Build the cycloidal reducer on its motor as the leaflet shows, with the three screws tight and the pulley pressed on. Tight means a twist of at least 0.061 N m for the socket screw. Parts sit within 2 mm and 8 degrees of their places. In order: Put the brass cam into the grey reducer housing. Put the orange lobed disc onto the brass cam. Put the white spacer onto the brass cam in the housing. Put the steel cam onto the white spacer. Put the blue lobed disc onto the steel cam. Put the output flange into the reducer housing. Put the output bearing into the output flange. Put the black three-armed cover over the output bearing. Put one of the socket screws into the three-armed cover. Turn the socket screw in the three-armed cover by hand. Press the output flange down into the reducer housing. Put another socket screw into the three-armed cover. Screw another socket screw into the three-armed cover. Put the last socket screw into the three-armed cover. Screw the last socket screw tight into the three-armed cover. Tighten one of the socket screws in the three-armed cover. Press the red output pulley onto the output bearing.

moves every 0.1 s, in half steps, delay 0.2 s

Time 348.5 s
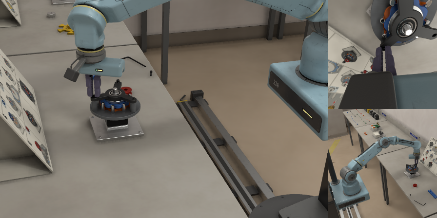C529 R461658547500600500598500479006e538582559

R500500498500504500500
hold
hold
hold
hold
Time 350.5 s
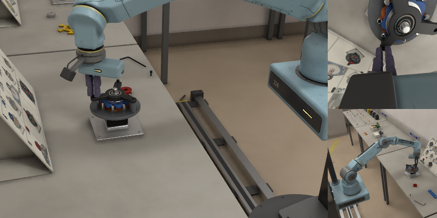C529 R461658547500600501596500473006e538583559

R500500500500514500500
R500500500500514500500
R498500500500514500500
R498500500500514500500
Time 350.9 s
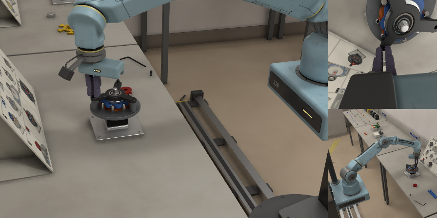C529 R461658547500600500594500466006e538583558

R498500500500514500500
R498500500500514500500
R498500500500514500500
R500500500500514502500
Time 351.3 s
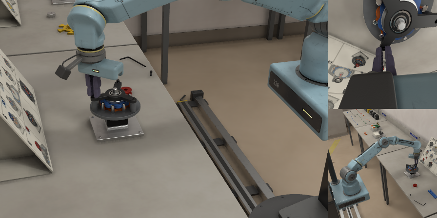C529 R461658547500600500590500456006e538583558

R500500500500514502500
R500500500500514500500
R500500500500514500500
R500500500500514500500
